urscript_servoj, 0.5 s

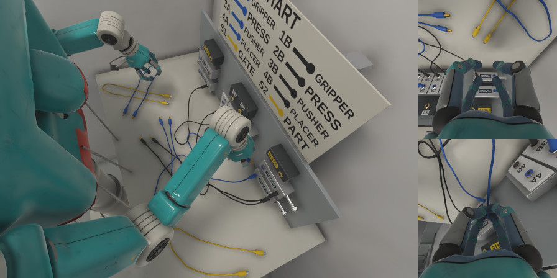R joints 22 0 -18 98 -4 -101 32, 480 -157 178, 34 -6 -94, 93 -14 35, 5, tips 0 -5 123, 9 0 124, 0 13 125, -11 0 125. L joints -9 26 -18 132 11 -91 -17, 333 279 162, 43 -1 -90, -64 70 -31, 31, tips 0 22 123, 22 0 123, 0 -22 123, -22 0 123. Torso joints 681. Base. Camera 237 -331 764, 26 40 -88, 91 -40 9
servoj([0.3876, -0.0007, -0.3143, 1.7106, -0.0708, -1.7604, 0.5532]) # right
rq_move(244) # right
set_thumb([0.000, -0.005, 0.123]) # right
set_index([0.009, 0.000, 0.124]) # right
set_middle([0.000, 0.013, 0.125]) # right
set_ring([-0.011, 0.000, 0.125]) # right
servoj([-0.1529, 0.4505, -0.3152, 2.3109, 0.1962, -1.5858, -0.2973]) # left
rq_move(193) # left
set_thumb([0.000, 0.022, 0.123]) # left
set_index([0.022, 0.000, 0.123]) # left
set_middle([0.000, -0.022, 0.123]) # left
set_ring([-0.022, 0.000, 0.123]) # left
set_torso([0.681])
set_base([0.000, 0.000, 0.0000])

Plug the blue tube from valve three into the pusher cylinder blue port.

servoj([0.3943, 0.1659, -0.3306, 1.9199, 0.1663, -1.9416, 0.1630]) # right
rq_move(255) # right
set_thumb([0.000, 0.010, 0.113]) # right
set_index([-0.016, 0.000, 0.106]) # right
set_middle([0.000, -0.014, 0.107]) # right
set_ring([0.017, 0.000, 0.106]) # right
servoj([-0.1531, 0.4506, -0.3151, 2.3101, 0.1963, -1.5855, -0.2975]) # left
rq_move(192) # left
set_thumb([0.000, 0.023, 0.123]) # left
